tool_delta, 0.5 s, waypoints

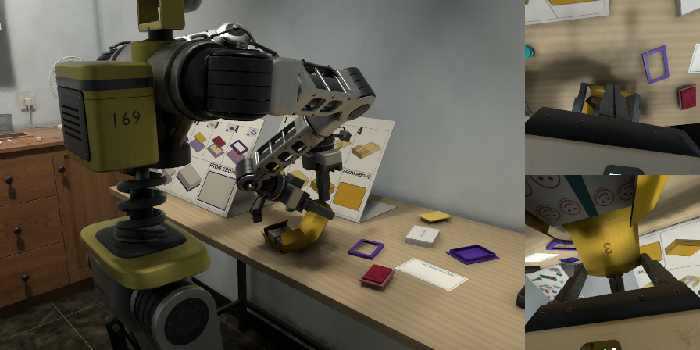R 134 379 1049, 79 50 35, -40 0 92, 95. L 149 349 1056, 10 99 4, 40 0 -92, 1. Base. Camera 461, 0 27 96, 100 1 0

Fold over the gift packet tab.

R500500500500500500497 L499500503500500500505 B500500500
